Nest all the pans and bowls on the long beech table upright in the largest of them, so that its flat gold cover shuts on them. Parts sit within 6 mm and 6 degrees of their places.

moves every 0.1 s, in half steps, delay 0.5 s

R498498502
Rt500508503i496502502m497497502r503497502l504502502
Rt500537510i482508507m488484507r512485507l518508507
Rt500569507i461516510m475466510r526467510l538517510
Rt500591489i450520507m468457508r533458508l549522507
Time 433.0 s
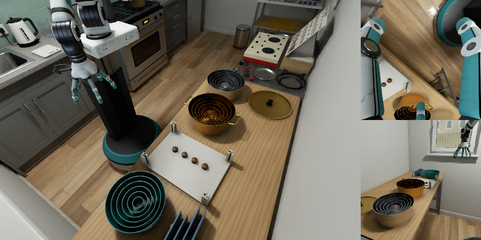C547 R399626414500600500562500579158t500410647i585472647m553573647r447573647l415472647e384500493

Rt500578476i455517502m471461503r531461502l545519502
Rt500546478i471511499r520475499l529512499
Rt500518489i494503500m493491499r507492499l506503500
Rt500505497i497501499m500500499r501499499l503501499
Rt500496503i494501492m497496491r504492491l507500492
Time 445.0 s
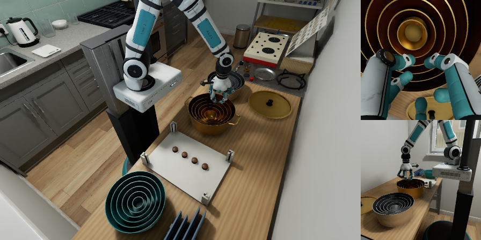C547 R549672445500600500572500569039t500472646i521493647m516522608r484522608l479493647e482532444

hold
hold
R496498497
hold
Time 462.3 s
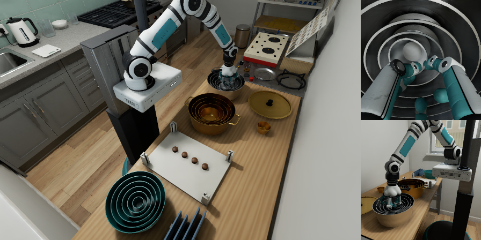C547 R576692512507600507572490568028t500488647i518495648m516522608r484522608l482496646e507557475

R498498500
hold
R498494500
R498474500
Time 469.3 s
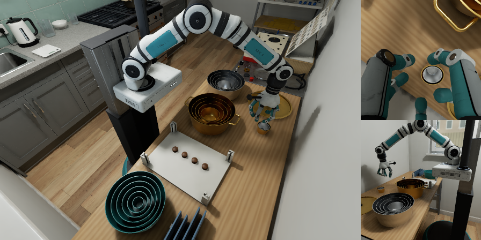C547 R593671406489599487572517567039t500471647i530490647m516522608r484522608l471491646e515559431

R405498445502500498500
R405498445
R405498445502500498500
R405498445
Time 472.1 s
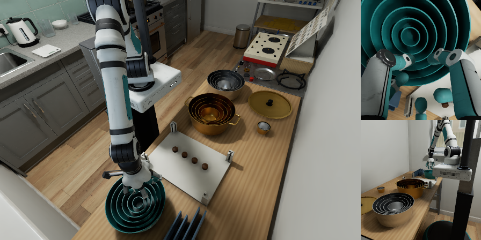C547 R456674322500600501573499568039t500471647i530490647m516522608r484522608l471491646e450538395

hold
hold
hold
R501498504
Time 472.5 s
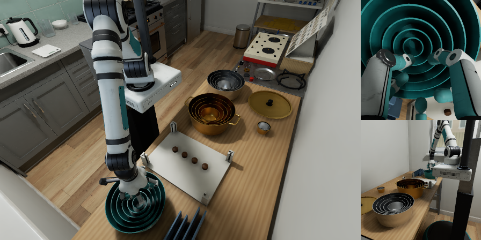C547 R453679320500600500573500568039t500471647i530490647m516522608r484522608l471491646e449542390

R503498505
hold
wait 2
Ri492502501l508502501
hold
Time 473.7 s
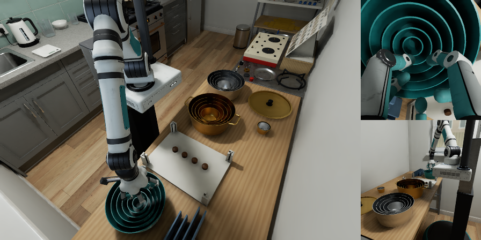C547 R454679321500600500573500568039t500471647i525492648m516522608r484522608l475492648e449542390

hold
R500512502505500495500
R500526502510500489500
R500540500515500484500
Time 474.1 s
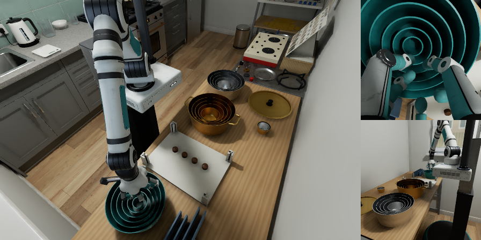C547 R454679321500600500573500568039t500471647i516495647m516522608r484522608l485495647e449542390

R502544498517500480500
R500542500515500480500
R500534502513500484500
R500524502
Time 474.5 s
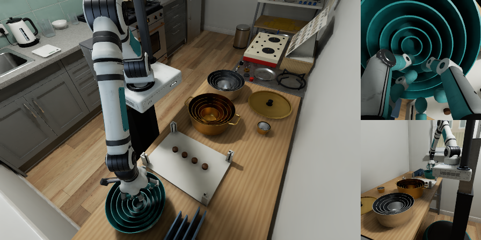C547 R454681321503600503573496568039t500471647i514495647m516522608r484522608l486496647e449543389

R500518502503500496500
R500516502
R498516502
R498512500
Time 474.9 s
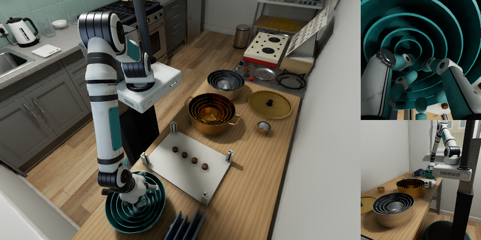C547 R454690321516598515571479567039t500471647i514495647m516522608r484522608l486496647e445551380

R496508497498500502500
R492504497495500505500
R491500495493500507500
R491498495490500511500
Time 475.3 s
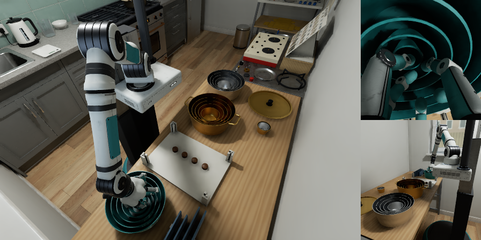C547 R455694321518597517571475566039t500471647i514495647m516522608r484522608l486496647e444555376

R489500494490500513500
R491500495490500511500
R493498495491500507500
R494496497
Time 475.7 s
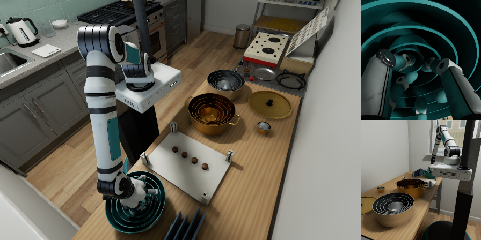C547 R453696320516598515571478566039t500471647i514495647m516522608r484522608l487496646e444557375

R498498500498500502500
hold
R500498502
hold
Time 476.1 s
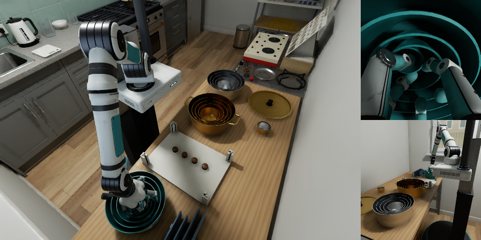C547 R451697318509599508573488568039t500471647i514495647m516522608r484522608l487496646e445555376

hold
R497498504
hold
hold
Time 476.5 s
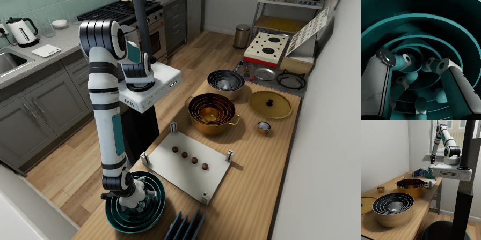C547 R451697317508600506573490568039t500471647i514495647m516522608r484522608l487496647e446555376

hold
Rt500512501
hold
Rt500514500
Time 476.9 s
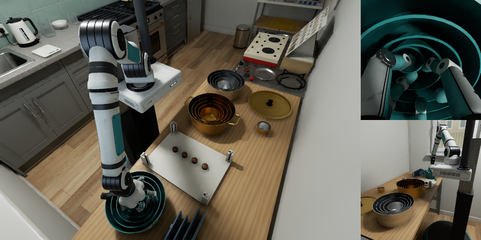C547 R451697317508600506573490568039t500471647i514495647m516522608r484522608l487496646e445554377

Rt500509499
Rt500512497
Rt500515494i499499500l500498500
Rt500516492i499497500l500496501
Rt500516490i498494500l500492501
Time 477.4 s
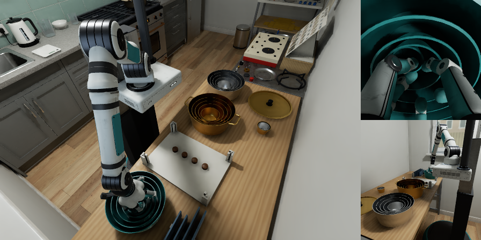C547 R450697317508600506573490568033t500481648i514495647m516522608r484522608l487496646e445554377

Rt500514489i498490500l500488501
Rt500513489i498487501l501486501
hold
hold
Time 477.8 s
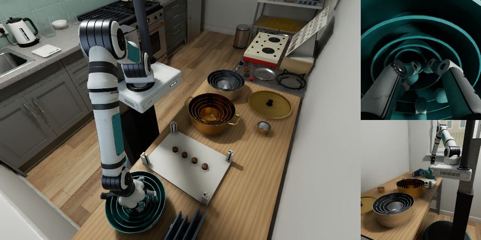C547 R450697317508600506573490568028t500488648i514499646m516522608r484522608l486499646e445554377

R499488504
R501474504
R503460505
R503454507
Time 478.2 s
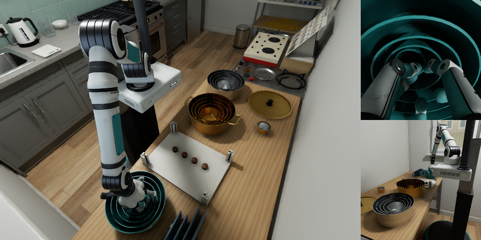C547 R450696317507600506573490568028t500488646i514498646m516522608r484522608l485497647e445554377

R503454507
R503460505
R501476504
hold
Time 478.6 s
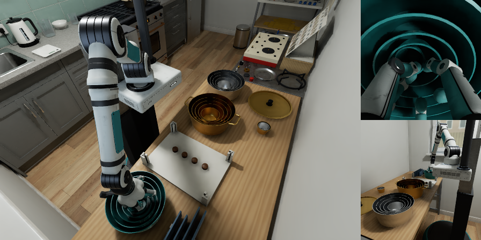C547 R451693317508600506573490568029t500487646i514496647m516522608r484522608l486496647e446553378

R500498502502500500500
hold
hold
R500474502
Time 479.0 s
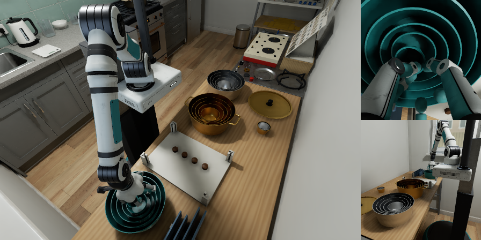C547 R452684318508600506573490568029t500487646i514496647m516522608r484522608l486496647e446548383

R503448505
R516428513
R533424523
R559442538498500502500
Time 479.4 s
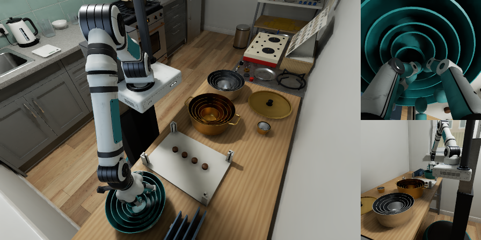C547 R452684318507599507573490568029t500487646i514496647m516522608r484522608l486496647e446547383

R579468551497500504500
R590488557
R592496557500500502500
R592498559500500502500
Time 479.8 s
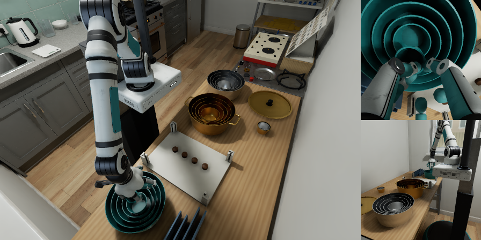C547 R454673320507599507573490568029t500487646i514496647m516522608r484522608l485496647e447543389

R592498559498500502500
R592498559
R592498557498500502500
R590500557
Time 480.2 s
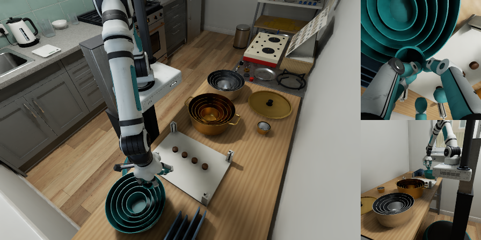C547 R471667330505600505573493568029t500487646i514496647m516522608r484522608l485496647e453536400

R590498557500500500500
R590498559500500502500
R590498559
R590500557498500500500
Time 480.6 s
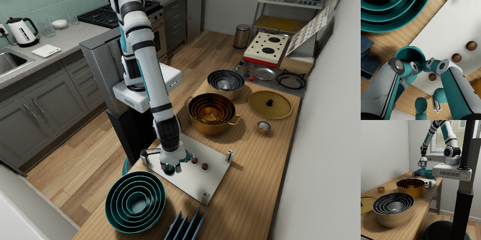C547 R491667343503600503573495568029t500487646i514496647m516522608r484522608l485496647e460533407

R590498557498500500500
R590498557500500502500
R590498557500500502500
R590500557
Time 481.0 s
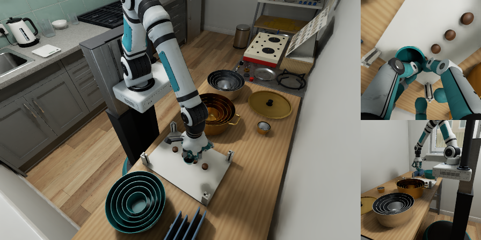C547 R511667355501600502573498568029t500487646i514496647m516522608r484522608l485496647e467533412

R590498557498498500500
R590498557498498502500
R590498557500500502500
R591498555
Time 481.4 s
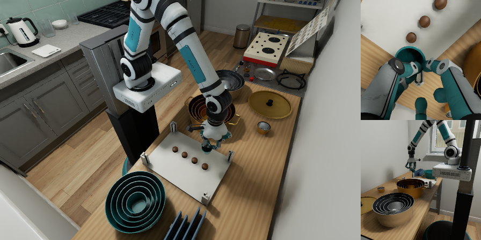C547 R531667368499600501573501568029t500487646i514496647m516522608r484522608l485496647e475534416

R589498554500500500500
R588498556498500502500
R588498556498500502500
R590498557
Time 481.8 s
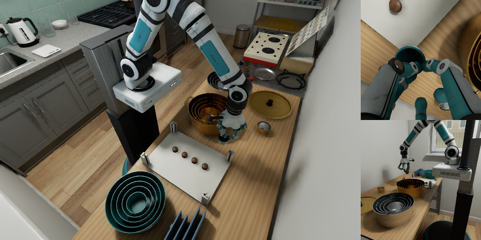C547 R551667380497600499573503568029t500487646i514496647m516522608r484522608l485496647e485537419

R591500555500500502500
R589500554498500502500
R588498556
R590496557498500500500
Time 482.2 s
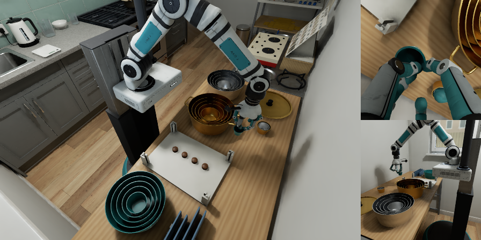C547 R571667393495600498573505568029t500487646i514496647m516522608r484522608l485496647e496543423

R588500556500500502500
R587512554500500502500
R579528549498500502500
R555560535
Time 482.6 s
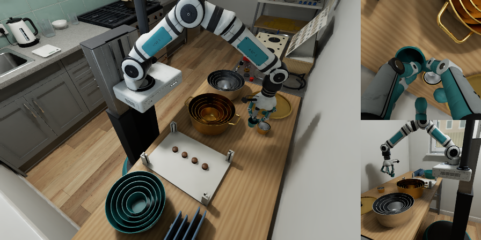C547 R591667405493600496573508568029t500487646i514496647m516522608r484522608l485496647e508552427

R531584521
R511588506
R500578500
R496556499
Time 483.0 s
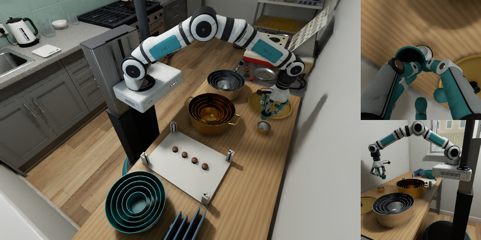C547 R611669417491599495573510568028t500487646i514496647m516522608r484522608l485496647e520567432

R496536499
R498524500
R496520499
R496510499
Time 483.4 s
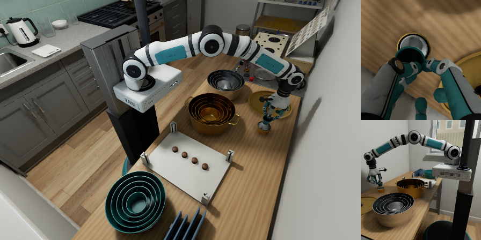C547 R617686421490599494573511568028t500487646i514496647m516522608r484522608l485496647e529584435

hold
Rt500501502i499499499l502500499
Rt500502503i498498499l503500499
Rt500495502i507496500l492497500
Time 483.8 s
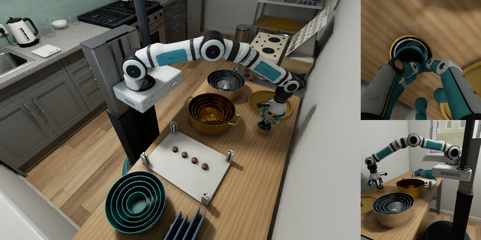C547 R617695421491599495573510568028t500487646i514496647m516522608r484522608l485496647e530589434

Rt500490498i507497500l493496500
Rt500489499i508497500l493495500
Rt500489498i508498499l493496499
Rt500495498i508499499l493496499
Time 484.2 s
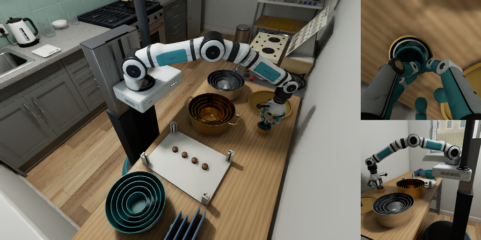C547 R617696421491599494573510568029t500486647i514497647m516522608r484522608l485496647e530590434

Rt500500498i508499499l492498499
Ri511498501l488497502
Rt500502500i513497502l488498503
Ri511496503l484497504
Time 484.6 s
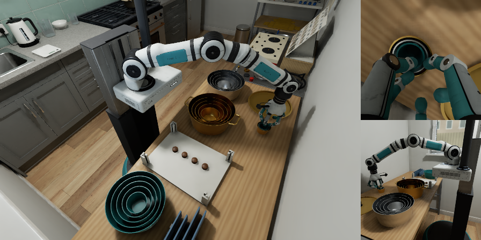C547 R617696421491599494573510568036t500476648i520493646m516522608r484522608l481493646e530590434

Ri506497502l482498504
Ri501499501l481497503
hold
Ri498501500l498499500
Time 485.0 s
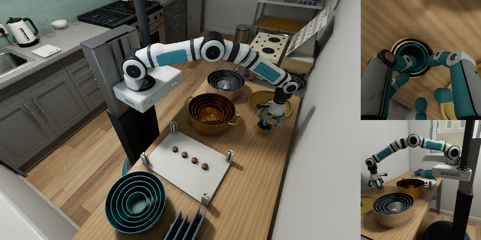C547 R617696421491599494573510568037t500474646i530492645m516522608r484522608l471490645e530590434

Rt500501500l507501499
Ri499500500
hold
R496498497
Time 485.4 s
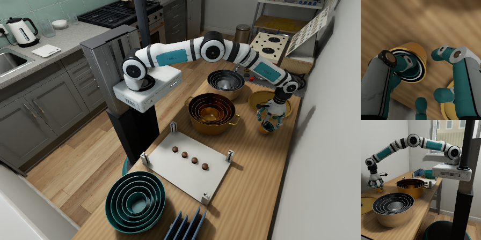C547 R617696421491599494573510568037t500475646i538489648m516522608r484522608l454487649e530590434

Rt500499500
hold
hold
R498464500
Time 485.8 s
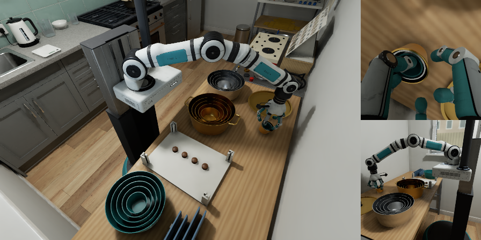C547 R617696421491599494573510568036t500476646i536489648m516522608r484522608l458488648e530590434

R496430499
R490404502
R476402508i500499499
R453418519502500498500t500499501i501499499
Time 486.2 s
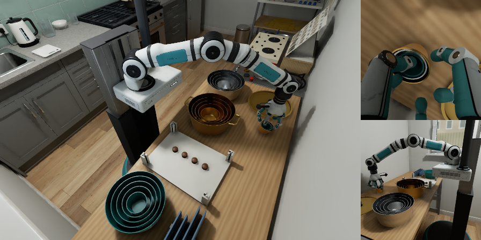C547 R617696421491599494573510568037t500475646i536489648m516522608r484522608l459488648e530590434

R427446529
R407470536503500496500
R398488541
R394496542502500498500
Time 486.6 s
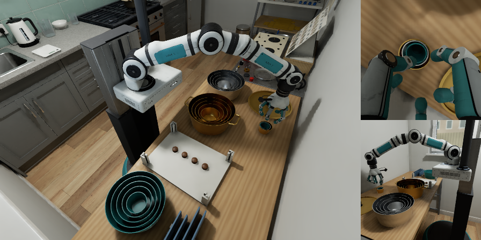C547 R616681421492599494573510568037t500475646i536489648m516522608r484522608l459488648e528582434

R394498542502500498500
R394498542503500496500
R392498542503500496500
R392498542502500498500
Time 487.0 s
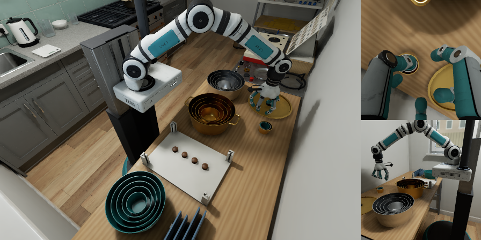C547 R600671428494600496573507568037t500474647i537488647m516522608r484522608l459488648e517561437

R394498542502500498500
R401500539503500496500
R412502535
R438512523502500498500
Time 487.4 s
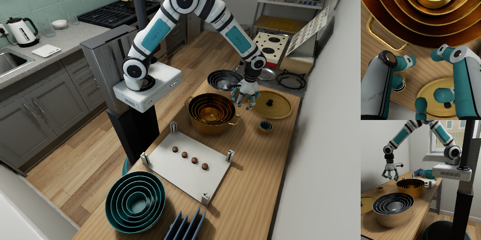C547 R578671437497600497573504568037t500474647i537488647m516522608r484522608l459488648e503545441

R468522511
R487518504
R496508501
hold
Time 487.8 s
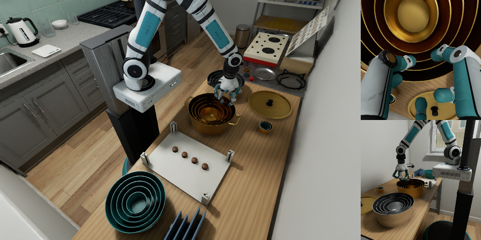C547 R556672445500600499573501568037t500474647i537488647m516522608r484522608l459488648e488535444

hold
R496508497505500497500
R496520497512500490500
R494532497517498484500
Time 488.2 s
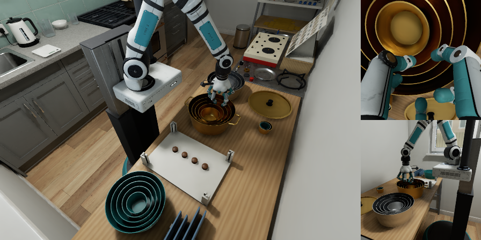C547 R550675448500600499573500568037t500474647i537488647m516522608r484522608l459488648e485533445

R495538495517498480500
R495536495515500482500
R497530495512502486500
R497524495508500489500
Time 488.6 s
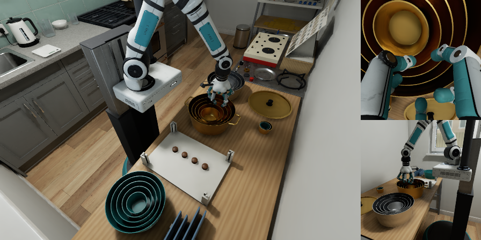C547 R550677448502600502573497568037t500474647i537488647m516522608r484522608l459488648e485534445

R496518497505500495500
R496516499
R498514500500500498500
R496512497
